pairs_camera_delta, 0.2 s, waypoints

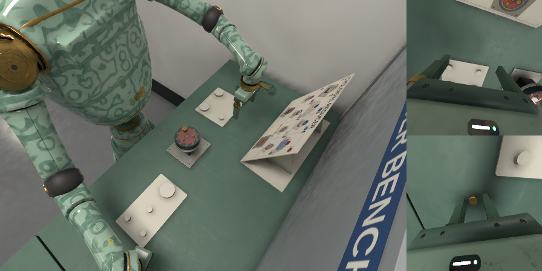R -180 412 667, 1 53 85, 37 -79 49, 38. L 166 -114 894, 1 54 84, -64 65 -41, 108. Base. Camera 806, -1 -54 -84

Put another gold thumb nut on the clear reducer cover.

R: position x=-1 y=+5 z=+7 rotation rx=-0.2 ry=+0.0 rz=+0.0 | L: position x=+0 y=+0 z=+0 rotation rx=+0.0 ry=-0.1 rz=+0.0
